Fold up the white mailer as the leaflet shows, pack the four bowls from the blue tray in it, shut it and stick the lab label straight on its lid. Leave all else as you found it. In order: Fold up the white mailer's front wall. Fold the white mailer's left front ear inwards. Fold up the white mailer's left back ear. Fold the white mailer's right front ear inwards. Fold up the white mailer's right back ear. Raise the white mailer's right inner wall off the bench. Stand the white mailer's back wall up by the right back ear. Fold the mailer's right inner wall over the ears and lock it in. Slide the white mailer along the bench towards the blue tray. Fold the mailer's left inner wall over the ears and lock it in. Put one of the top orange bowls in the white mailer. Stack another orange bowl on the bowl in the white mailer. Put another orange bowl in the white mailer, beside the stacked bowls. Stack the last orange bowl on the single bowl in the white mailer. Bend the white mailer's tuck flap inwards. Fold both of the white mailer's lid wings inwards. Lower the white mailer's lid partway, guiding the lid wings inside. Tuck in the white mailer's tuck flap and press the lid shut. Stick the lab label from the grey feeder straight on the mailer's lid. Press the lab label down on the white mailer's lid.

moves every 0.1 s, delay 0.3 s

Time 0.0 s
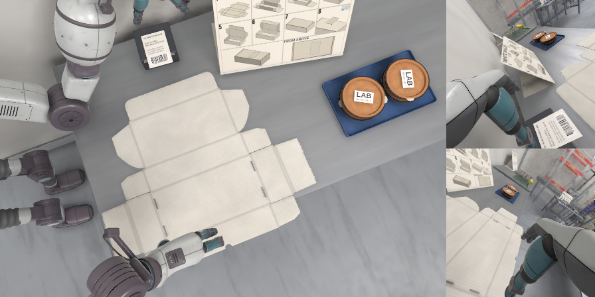C579 R473719233500600501595500530119t521486652i530630654m506630655e391709136 L451720392500600500404500471119t521513652i530370654m506370654e377748331

hold
R500496500e499486495 L500496500e496501510
R500489500e498468489 L500489500e488500525
R500484500e497460489 L500484501e483497534
R499487501e497468492 L499487501e481497535
Re497482495 Le482502532
R501501499 L500502500
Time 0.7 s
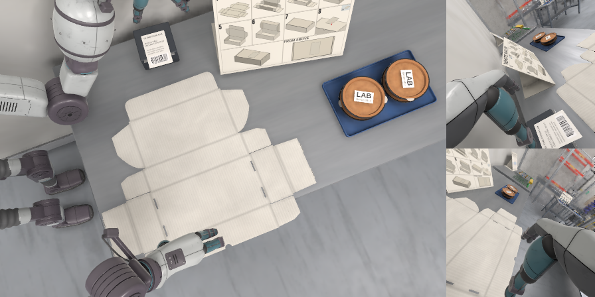C579 R473715234500600500595500530119t521486652i530630654m506630655e391699133 L452716392500600501404500471119t521513652i530370654m506370654e373748340

R501502499
L501500499
hold
hold
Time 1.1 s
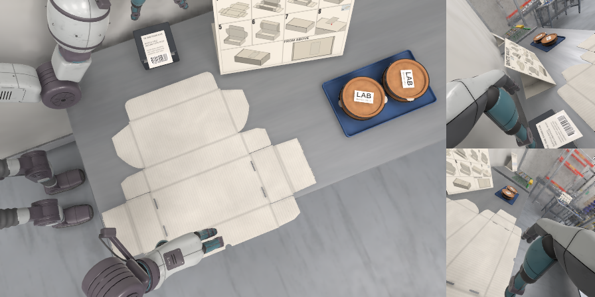C579 R473714234499600501595500530119t521486652i530630654m506630655e390694132 L451716393499600501404500471119t521513652i530370654m506370654e369748348

hold
B500499501
B500497502
B499496502
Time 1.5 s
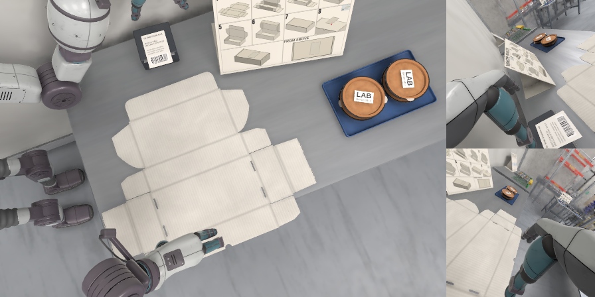C579 R473714234499600501595500530119t521486652i530630654m506630655e390694131 L451715393500600500404500471119t521513652i530370654m506370654e369748348

B499495503
B499494504
B500493504
B499493505
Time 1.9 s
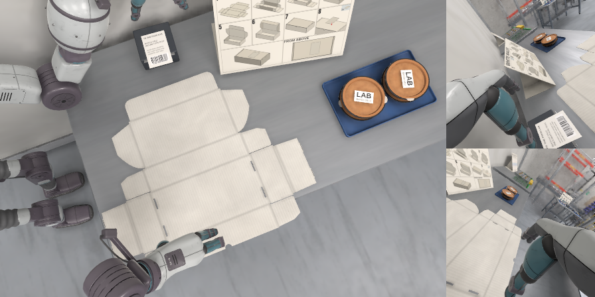C579 R473714233499600501595500531119t521486652i530630654m506630655e391694131 L451715392500600500405500470119t521513652i530370654m506370654e368748347

B499492506
B499490507
B499489507
B498488507
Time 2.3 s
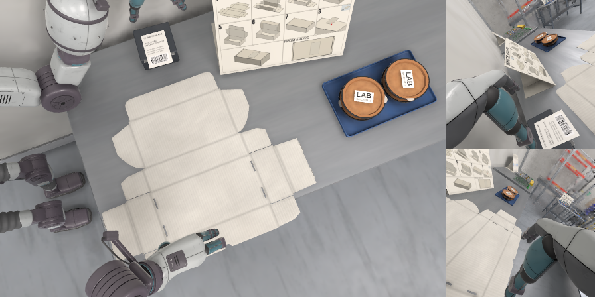C579 R474714233499600501595500532119t521486652i530630654m506630655e394694129 L449716392500600500405500469119t521513652i530370654m506370654e368748345

B498487508
B498485509
B499484510
B499484510
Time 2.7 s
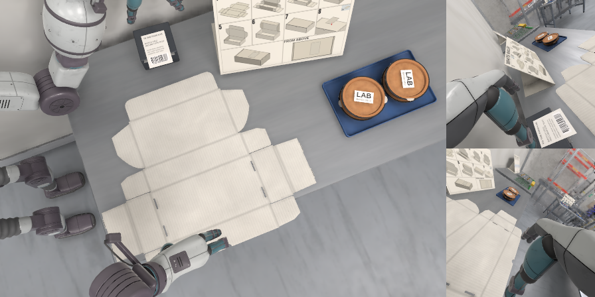C579 R476714232499600501594500534119t521486652i530630654m506630655e398694127 L448715390500600500406500467119t521513652i530370654m506370654e367748342

B498483511
B498482511
B498481512
B498480513
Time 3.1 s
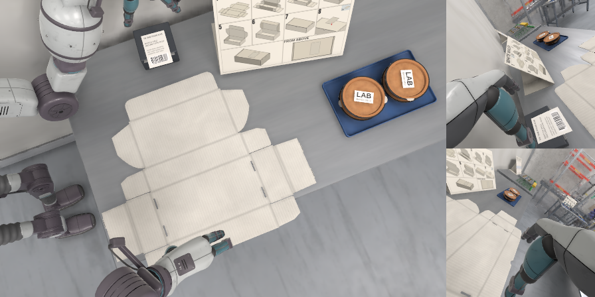C579 R479714231499600501593500537119t521486652i530630654m506630655e403694123 L445715388500600500407500464119t521513652i530370654m506370654e366748337

B497479514
B497478514
B497477514
B498476515
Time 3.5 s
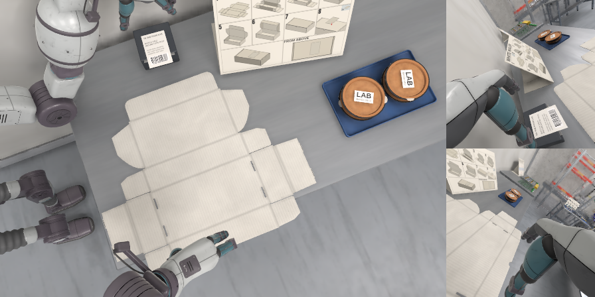C579 R481714230499600501591500540119t521486652i530630654m506630655e410694120 L442715386500600500408500460119t521513652i530370654m506370654e365748332

B498475516
B497475517
B497474517
B497473517
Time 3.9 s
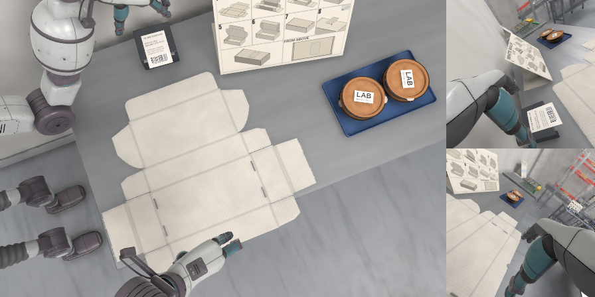C579 R485714229499600501590500544119t521486652i530630654m506630655e419694115 L439715383500600500410500456119t521513652i530370654m506370654e364748326

B497472518
B497471518
B497470519
B497469519
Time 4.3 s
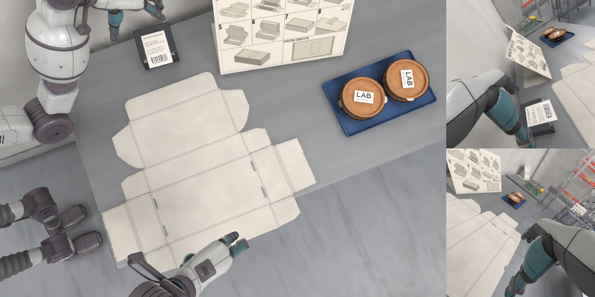C579 R489714228499600501587500549119t521486652i530630654m506630655e429694111 L435715379500600500412500452119t521513652i530370654m506370654e364748319

B497469520
B496468520
B496467521
B497466522
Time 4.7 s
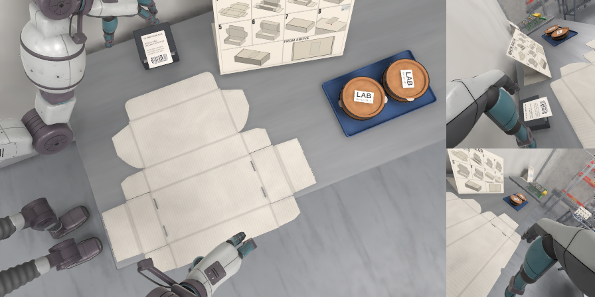C579 R494714227499600501584500554119t521486652i530630654m506630655e440694107 L431715375500600500415500447119t521513652i530370654m506370654e363748310

B497466522
B496465522
B496465522
B496464523
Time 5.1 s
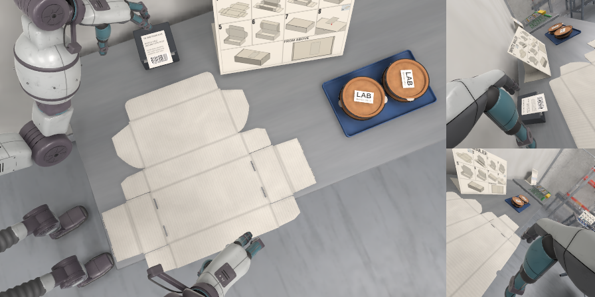C579 R499714227499600501581500559119t521486652i530630654m506630655e453694103 L427715370500600500419500441119t521513652i530370654m506370654e364748301

B496464523
B496463524
B497462524
B497462524
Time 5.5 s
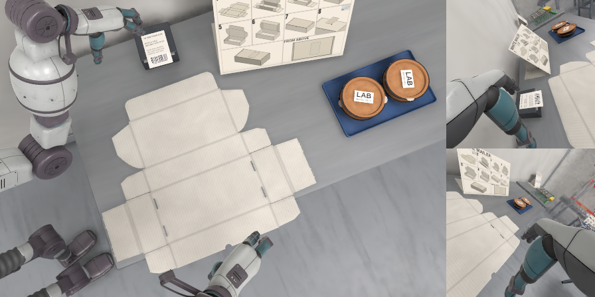C579 R504714226499600500576500564119t521486652i530630654m506630655e467694100 L423715364500600500423500436119t521513652i530370654m506370654e364748291

B496461524
B496461525
B496460526
B496460526
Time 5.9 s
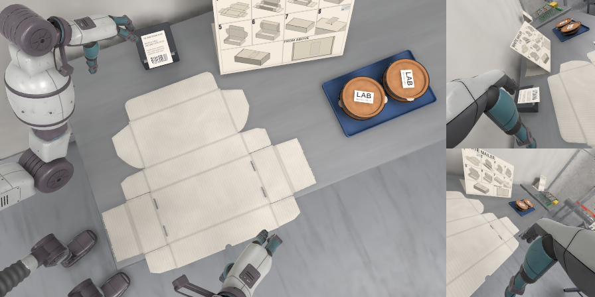C579 R510714226499600500572500570119t521486652i530630654m506630655e482694098 L420715358500600500428500431119t521513652i530370654m506370654e366748281

B496460525
B496460525
B496459526
B496458527
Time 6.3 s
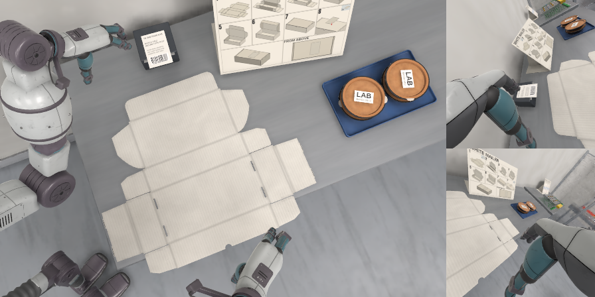C579 R517714227499600500566500575119t521486652i530630654m506630655e498694097 L416715352500600500433500426119t521513652i530370654m506370654e368748271

B496458527
B496458527
B496458527
B495458527
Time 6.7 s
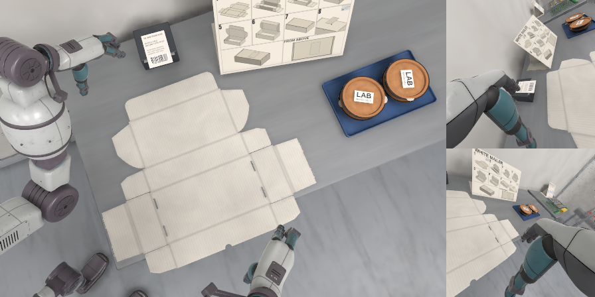C579 R523714228499600500560500580119t521486652i530630654m506630655e515694097 L413715344500600500439500421119t521513652i530370654m506370654e372748260

B495458527
B496457527
B496457527
B496457527
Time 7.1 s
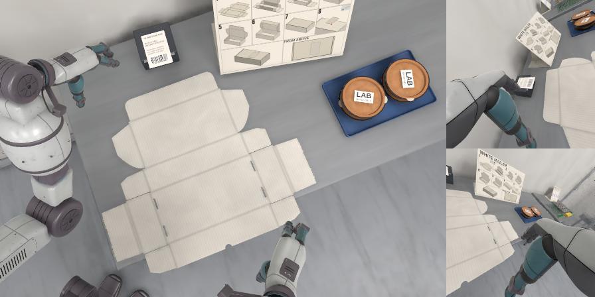C579 R529714229499600500554500584119t521486652i530630654m506630655e532694098 L410715337500600500446500416119t521513652i530370654m506370654e376748249

B496457527
B496457527
B496457527
B496457527
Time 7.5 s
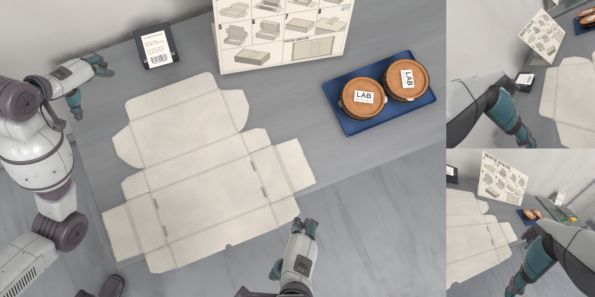C579 R536714231499600500547500588119t521486652i530630654m506630655e549694100 L409715329500600500453500412119t521513652i530370654m506370654e382748239

B496457528
B495458528
B495458527
B496457527
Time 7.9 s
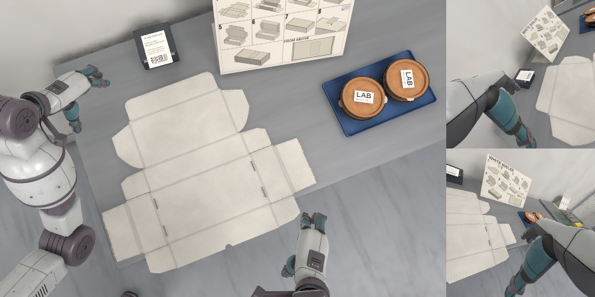C579 R541714233499600500540500592119t521486652i530630654m506630655e562694103 L408715322500600500459500409119t521513652i530370654m506370654e386748231

B496457527
B496458527
B496458526
B496458526
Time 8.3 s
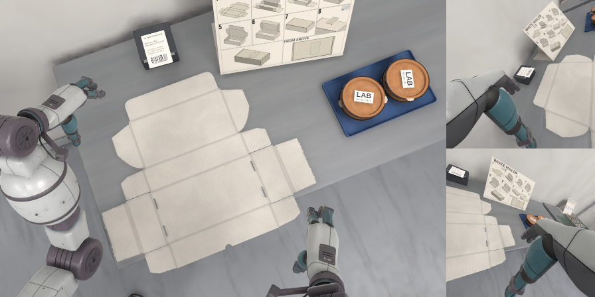C579 R547714236499600500533500595119t521486652i530630654m506630655e578694108 L406715313500600500467500406119t521513652i530370654m506370654e393748222

B496458527
B496459527
B496459526
B496460525
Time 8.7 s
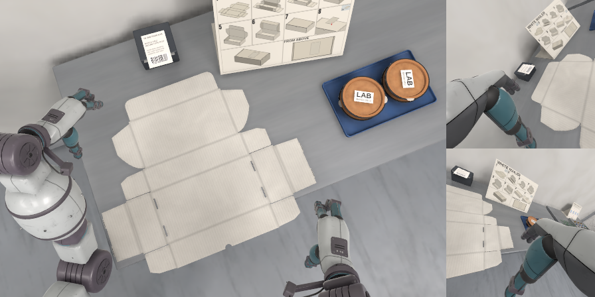C579 R553714240499600500524500597119t521486652i530630654m506630655e597694116 L407715305500600500475500403119t521513652i530370654m506370654e402748211

B496460526
B496460526
B496460525
B496461524
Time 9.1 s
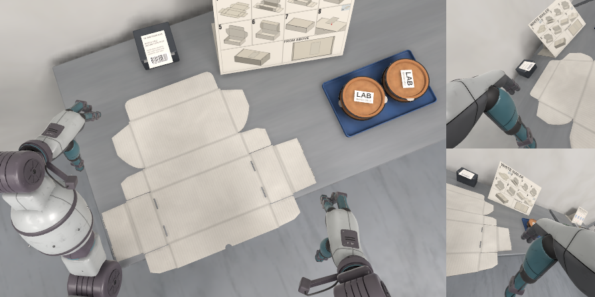C579 R558714244499600500518500598119t521486652i530630654m506630655e608694122 L407715298500600500482500402119t521513652i530370654m506370654e408748205

B496462524
B496462524
B496463524
B496463524
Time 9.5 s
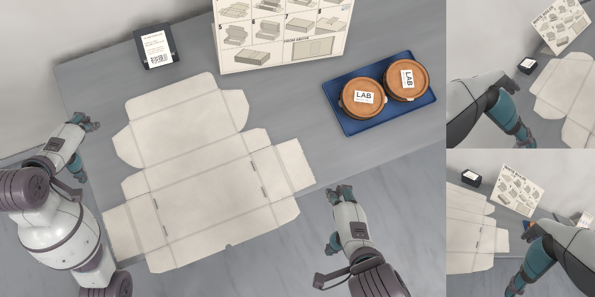C579 R563714248499600500509500600119t521486652i530630654m506630655e625694132 L409715290500600500490500401119t521513652i530370654m506370654e418748196

B496464523
B496464523
B497465522
B497465522
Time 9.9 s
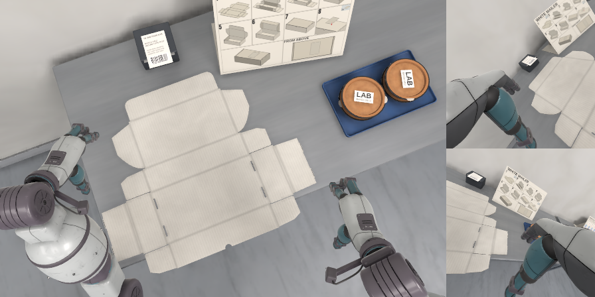C579 R567714252499600500502500600119t521486652i530630654m506630655e637694141 L410715283500600500497500400119t521513652i530370654m506370654e426748190

B497466522
B496467522
B496468521
B497468520
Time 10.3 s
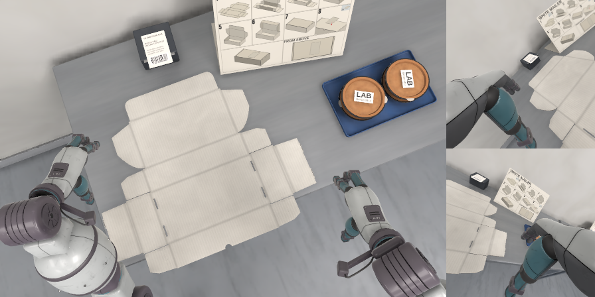C579 R570714256499600500497500600119t521486652i530630654m506630655e645694148 L412715277500600500503500400119t521513652i530370654m506370654e432748186

B497469519
B497470519
B497470519
B497471518
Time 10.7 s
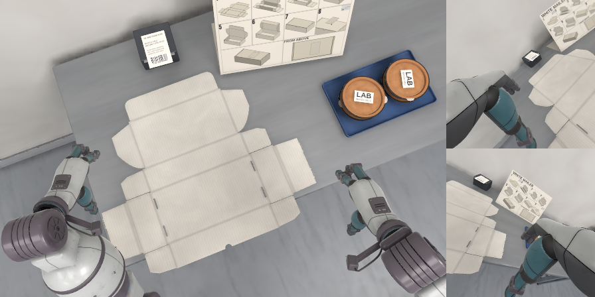C579 R574714260499600500490500599119t521486652i530630654m506630655e657694159 L414715271500600500510500400119t521513652i530370654m506370654e441748181

B497472518
B497473517
B497474517
B497475516
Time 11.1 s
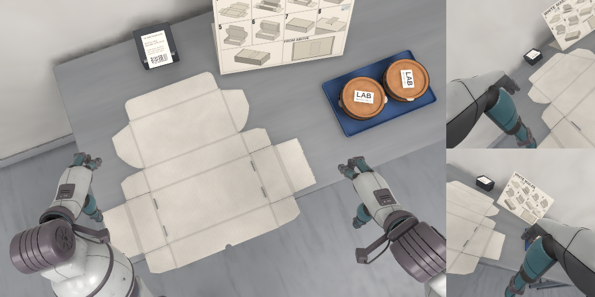C579 R577714264499600500484500599119t521486652i530630654m506630655e665694167 L416715266500600500515500401119t521513652i530370654m506370654e448748178

B497476516
B497476515
B498477514
B498478513
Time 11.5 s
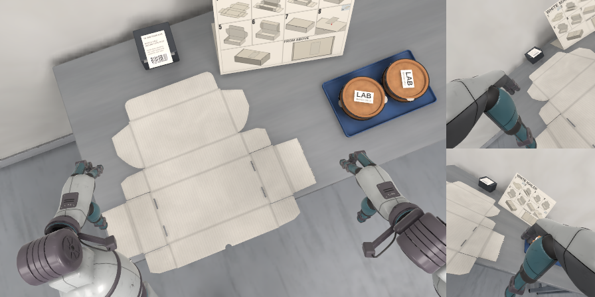C579 R578714267499600500479500598119t521486652i530630654m506630655e672694175 L418715261500600500520500402119t521513652i530370654m506370654e455748175

B498480513
B498480513
B498481512
B498482511
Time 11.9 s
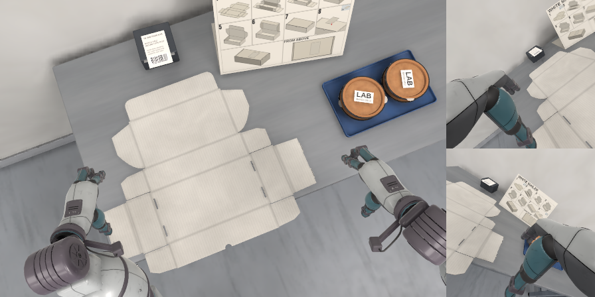C579 R580714270499600500476500597119t521486652i530630654m506630655e676694180 L420715258500600500523500403119t521513652i530370654m506370654e459748173

B498484511
B498484510
B498485510
B498486509
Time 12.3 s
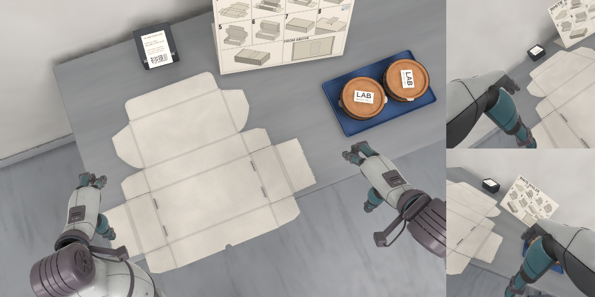C579 R582714273499600499472500596119t521486652i530630654m506630655e682694188 L422715255500600500527500404119t521513652i530370654m506370654e465748171

B498487508
B499488507
B499490507
B499491506
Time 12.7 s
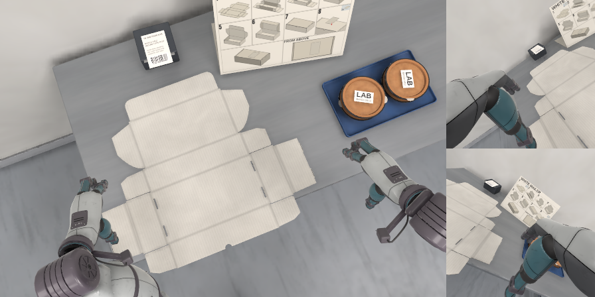C579 R583714275499600499470500595119t521486652i530630654m506630655e685694192 L424715253500600500530500404119t521513652i530370654m506370654e469748170

B499492505
B499492505
B499493504
B499494504
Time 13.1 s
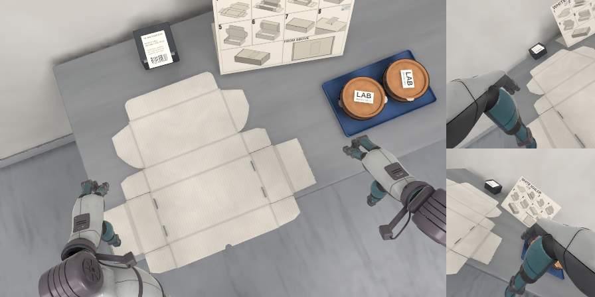C579 R583714276499600499468500595119t521486652i530630654m506630655e687694196 L425715251500600500531500405119t521513652i530370654m506370654e471748170

B500496503
B500497502
hold
hold
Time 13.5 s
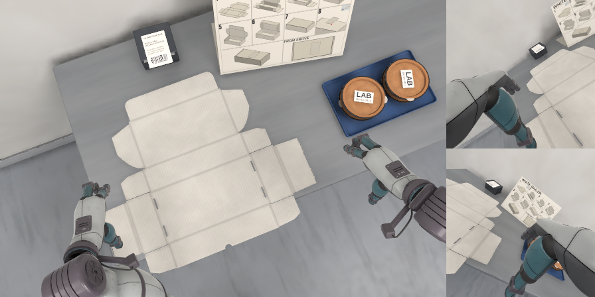C579 R584714277499600499467500594119t521486652i530630654m506630655e688694197 L425715250500600500532500405119t521513652i530370654m506370654e473748169

hold
hold
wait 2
R498501499499500501500
R494502498498501504500
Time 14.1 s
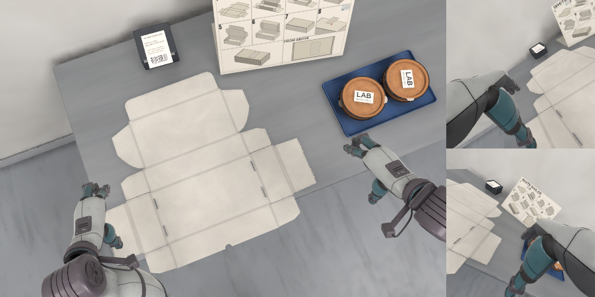C579 R583714277499600499467500594119t521486652i530630654m506630655e688694198 L425715250500600500533500405119t521513652i530370654m506370654e473748169

R490503498497501506500
R487504497496501508500e499502500
R483505495494502510500e500501500
R480505494493503512500e499503500
R477505493491503515500e498506500
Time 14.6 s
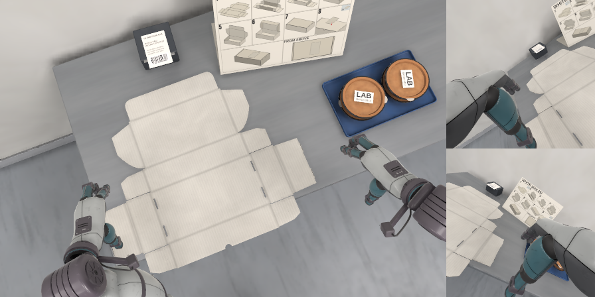C579 R580715276493600496468501595119t521486652i530630654m506630655e688695198 L425715250500600500533500405119t521513652i530370654m506370654e473748169

R474505492489504517500e499506499
R472504491488505519500e498507499
R470501490486506521500e497508499
R469499489483507522500e498509499
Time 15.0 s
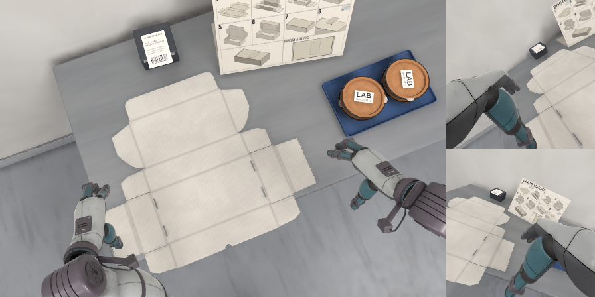C579 R570717273474595485471507595119t521486652i530630654m506630655e687697198 L425715250500600500533500405119t521513652i530370654m506370654e473748169

R468495491481508524500e497508499
R467492492479509525500e497509499
R468489493477510526500e496510499
R469486495474511527500e496512499
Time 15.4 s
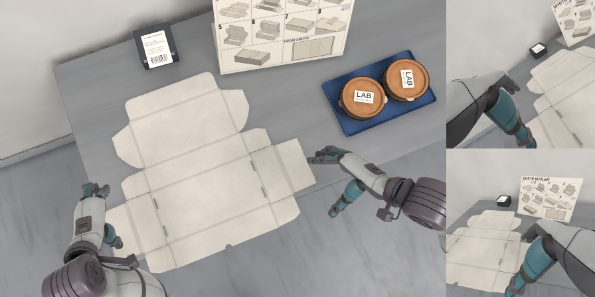C579 R558716268450581471475518595119t521486652i530630654m506630655e686700198 L425715250500600500533500405119t521513652i530370654m506370654e473748169

R471482498472511527500e496512499
R473480500471511527500e494512500
R475477504469511527500e494512500
R478476506468511527500e493511501
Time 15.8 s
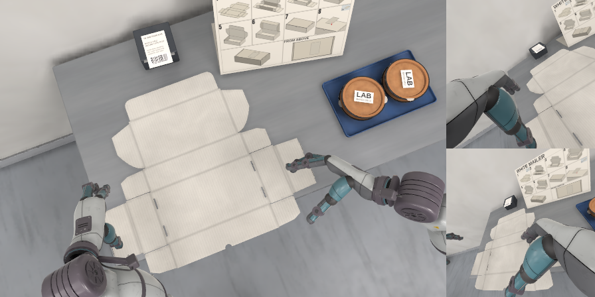C579 R541709265418539458477545586119t521486652i530630654m506630655e683705199 L425715250500600500533500405119t521513652i530370654m506370654e473748169

R480476509467510527500e492511502
R481478512466509526500e489512504
R483480516465508525500e488511506
R484483518465507524500e487510507
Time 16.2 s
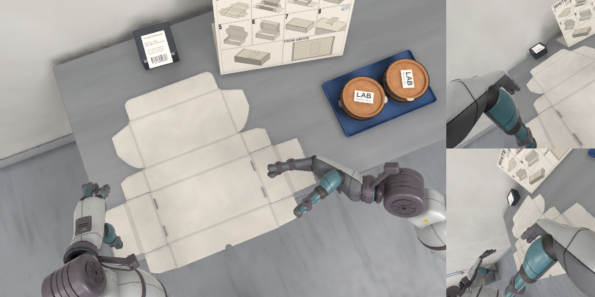C579 R531696267407486466467569564119t521486652i530630654m506630655e680710199 L425715250500600500533500405119t521513652i530370654m506370654e473748169

R485487520464507523500e486510508
R486492522463508522500e485509508
R486500525461507521500e485508508
R487507526460507519500e484507509
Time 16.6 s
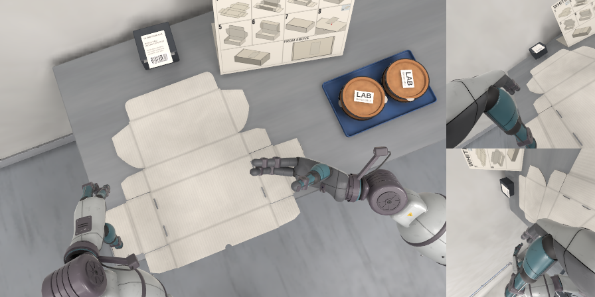C579 R524686275418443496445578529119t521486652i530630654m506630655e674714203 L425715250500600500533500405119t521513652i530370654m506370654e473748169

R487517526460507517500e484507509
R487525525459507516500e484506510
R486531523458507514500
R484538519458507512500
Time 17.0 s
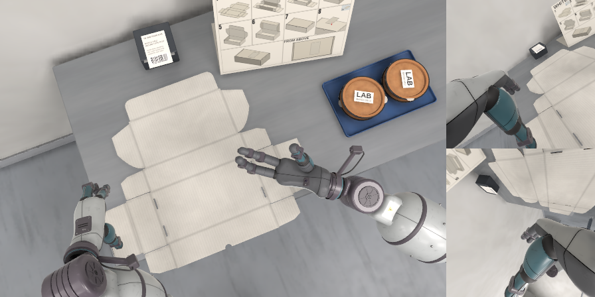C579 R519687288438432541424565493119t521486652i530630654m506630655e667718206 L425715250500600500533500405119t521513652i530370654m506370654e473748169

R484542514458508511500
R483548509458508509500e482502510
R484549505460508506500e483499511
R485547502462508504500e483497513
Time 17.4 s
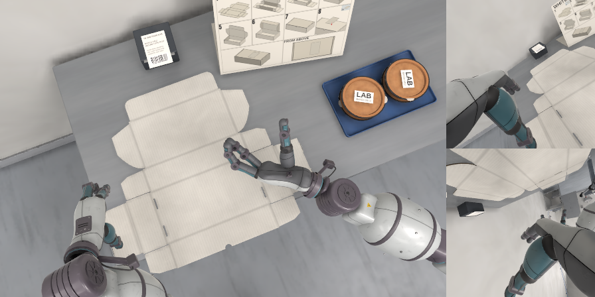C579 R514702299456460581412536470119t521486652i530630654m506630655e659721210 L425715250499600500533500405119t521513652i530370654m506370654e473748169

R488546501464508502500e484495513
R490542500466508500500e483493514
R493536500468508499500e484491514
R495531500470507498500e483490515
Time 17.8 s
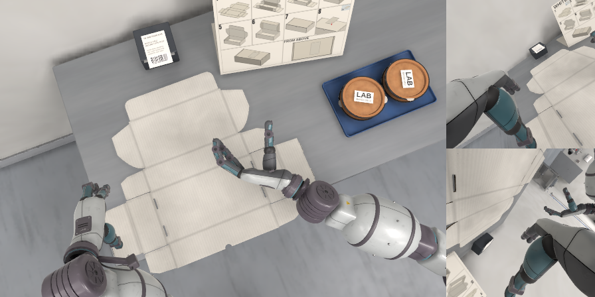C579 R508725301469509595406509468119t521486652i530630654m506630654e652721215 L425716250500600500533500405119t521513652i530370654m506370654e473748169

R497525499472507496500e484489514
R498519498474506496500e483488514
R498515497475505496500e484488514
R499511495476504495500
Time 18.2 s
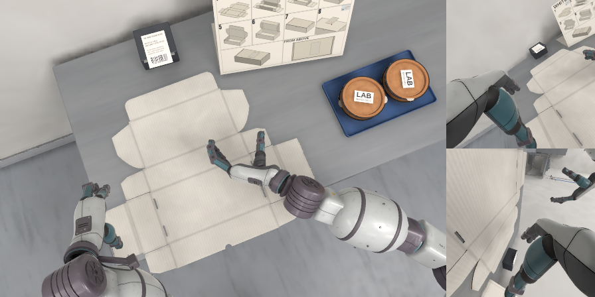C579 R506741301478546586403499476119t521486652i530630654m506630655e646719219 L425715250500600500533500405119t521513652i530370654m506370654e473748169

R498507492478503495500
R498502491479502496500
R498501489480501496500
R497497488481501497500e486488510
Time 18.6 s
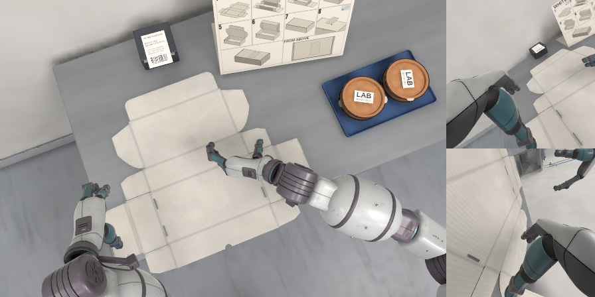C579 R505749298488575565401498484119t521486652i530630654m506630655e640714225 L425716250500600500533500405119t521513652i530370654m506370654e473748169

R497495487483500497500e488487509
R497494487484499497500e488488508
R497493486485499497500e488490507
R497492487486499498500e490491507
